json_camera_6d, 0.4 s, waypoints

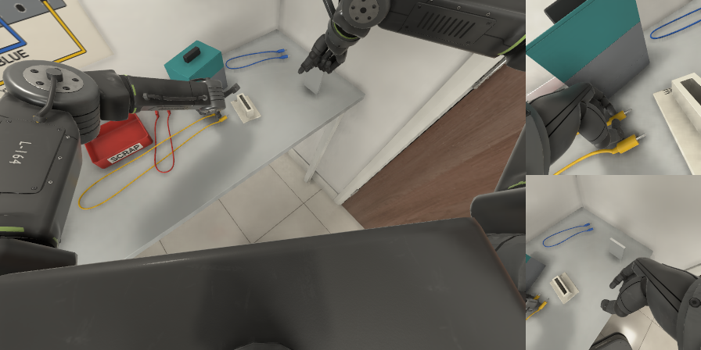R 103 -255 491, -58 39 71, 55 -45 70, 13, tips 13 21 104, 13 58 105, 6 36 62, -8 34 56, -18 33 50. L -168 -218 721, 14 30 94, 70 64 -31, 3, tips 14 -27 91, 16 -47 92, 5 -37 54, -8 -34 48, -18 -34 44. Base. Head -7 64. Camera 559, 0 -43 -90
{"right": {"position": [0.103, -0.255, 0.491], "rotation": [-0.593, -0.803, -0.053, 0.553, -0.454, 0.698], "gripper": 0.013, "thumb": [0.013, 0.021, 0.104], "index": [0.013, 0.058, 0.105], "middle": [0.006, 0.036, 0.062], "ring": [-0.008, 0.034, 0.056], "little": [-0.018, 0.033, 0.050]}, "left": {"position": [-0.168, -0.218, 0.721], "rotation": [0.697, -0.706, 0.124, 0.704, 0.641, -0.306], "gripper": 0.003, "thumb": [0.014, -0.027, 0.091], "index": [0.016, -0.047, 0.092], "middle": [0.005, -0.037, 0.054], "ring": [-0.008, -0.034, 0.048], "little": [-0.018, -0.034, 0.044]}, "base": [0.000, 0.000, 0.000], "head": [-0.120, 1.121]}

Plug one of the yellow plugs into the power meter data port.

{"right": {"position": [0.099, -0.258, 0.492], "rotation": [-0.631, -0.771, -0.080, 0.508, -0.490, 0.708], "gripper": 0.013, "thumb": [0.013, 0.022, 0.104], "index": [0.013, 0.057, 0.105], "middle": [0.006, 0.037, 0.063], "ring": [-0.008, 0.034, 0.056], "little": [-0.018, 0.033, 0.050]}, "left": {"position": [-0.163, -0.222, 0.701], "rotation": [0.688, -0.714, 0.130, 0.713, 0.632, -0.304], "gripper": 0.000, "thumb": [0.016, -0.042, 0.083], "index": [0.018, -0.034, 0.084], "middle": [0.005, -0.038, 0.053], "ring": [-0.008, -0.035, 0.048], "little": [-0.018, -0.034, 0.043]}, "base": [0.000, -0.001, -0.001], "head": [-0.120, 1.121]}
